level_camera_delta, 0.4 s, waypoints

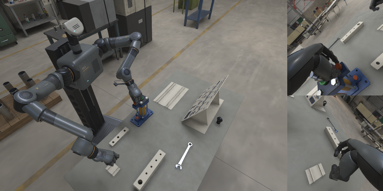R -245 909 392, -1 100 1, 100 1 -6, 14, tips 17 26 108, 26 67 109, 6 44 75, -13 41 67. L -103 837 781, 3 100 -4, -66 5 75, 7, tips 17 -29 123, 25 -60 125, 6 -45 63, -14 -43 56. Base. Camera 1839, -4 70 71, 100 6 0

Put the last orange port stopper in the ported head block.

R500500500500500500501t500499500i500500500m500500499r500500499 L500506500499500500493t504484495i499515494m500500500r500500500 B500500500
